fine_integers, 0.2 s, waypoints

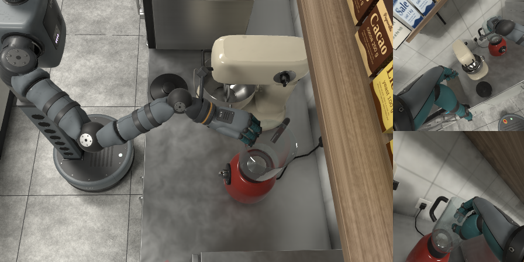R 680 -345 329, 53 -9 -85, 80 -30 53, 11, tips 17 33 123, 22 62 125, 7 56 123, -12 54 121, -26 63 109. L 323 -40 519, 0 0 -100, -100 0 0, 96, tips 15 12 123, 21 -106 124, 4 -106 125, -13 -107 122, -28 -104 102. Camera 483 -720 1181, 6 40 -91, 100 -2 5
67972,-34528,32885,21852,15626,5418,1067,1650,3338,12331,2224,6188,12486,744,5621,12337,-1242,5432,12128,-2635,6267,10882,32264,-4032,51861,22226,-22202,-15,9600,1504,1196,12310,2112,-10564,12425,401,-10617,12530,-1257,-10692,12154,-2816,-10435,10223

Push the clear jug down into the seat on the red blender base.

68042,-34602,34311,21856,15615,5408,3644,1493,1945,12341,2220,7095,12533,578,7038,12449,-1244,7156,12146,-2692,7314,10934,32183,-4064,51885,22228,-22207,-27,9600,1505,1196,12310,2112,-10563,12425,401,-10616,12531,-1257,-10692,12153,-2816,-10435,10224
